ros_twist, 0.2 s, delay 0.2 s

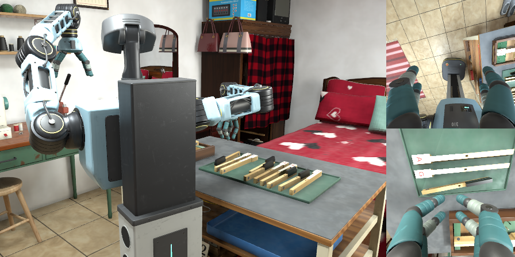R 323 -597 122, 0 0 -100, -17 99 0, 19, tips 19 -18 131, 19 18 131, -19 18 131, -19 -18 131. L 475 60 429, 0 0 -100, 0 -100 0, 112, tips 19 66 131, 19 -66 131, -19 -66 131, -19 66 131. Base. Camera -874 406 520, 81 -54 -23, -56 -83 0

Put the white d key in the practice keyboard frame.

right_twist: {linear: {x: -0.090, y: -0.054, z: 0.006}, angular: {x: 0.03, y: -0.02, z: -0.67}}
right_gripper: {position: 0.020}
right_thumb: {thumb_x: 0.000, thumb_y: 0.000, thumb_z: 0.000}
right_index: {index_x: 0.000, index_y: 0.000, index_z: 0.000}
right_middle: {middle_x: 0.000, middle_y: 0.000, middle_z: 0.000}
right_ring: {ring_x: 0.000, ring_y: 0.000, ring_z: 0.000}
left_twist: {linear: {x: 0.000, y: 0.000, z: 0.000}, angular: {x: 0.00, y: 0.00, z: 0.00}}
left_gripper: {position: 0.112}
left_thumb: {thumb_x: 0.000, thumb_y: 0.000, thumb_z: 0.000}
left_index: {index_x: 0.000, index_y: 0.000, index_z: 0.000}
left_middle: {middle_x: 0.000, middle_y: 0.000, middle_z: 0.000}
left_ring: {ring_x: 0.000, ring_y: 0.000, ring_z: 0.000}
cmd_vel: {linear: {x: 0.000, y: 0.000}, angular: {z: 0.00}}
